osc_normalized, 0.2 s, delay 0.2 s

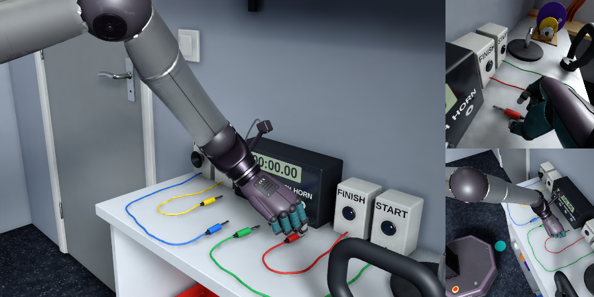R 656 -238 35, 42 4 -91, 10 -100 0, 20, tips 15 22 125, 15 71 126, 6 44 74, -10 40 66, -22 39 59. Camera 72 -801 469, 56 76 -32, 81 -59 0

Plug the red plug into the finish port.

[0.019, 0.002, -0.039, 0.000, 0.000, 0.000, 0.59, 0.000, 0.000, 0.000, 0.000, 0.000, 0.000, 0.000, 0.000, 0.000, 0.000, 0.000, 0.000, 0.000, 0.000, 0.000]
